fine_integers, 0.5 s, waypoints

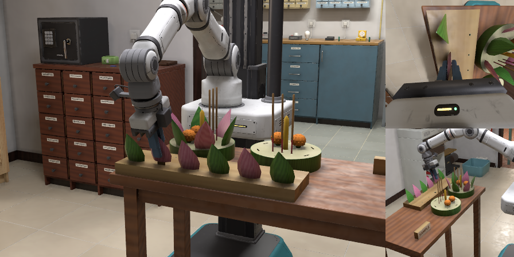R 681 101 67, -34 0 -94, -94 0 34, 10. Base. Camera 1652 672 388, -87 -43 -23, -44 90 -1
68060,10054,6734,20338,-20307,-3590,1004,0,0,0

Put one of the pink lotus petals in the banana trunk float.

62876,14297,15156,26396,-14528,-3051,810,1,1,0
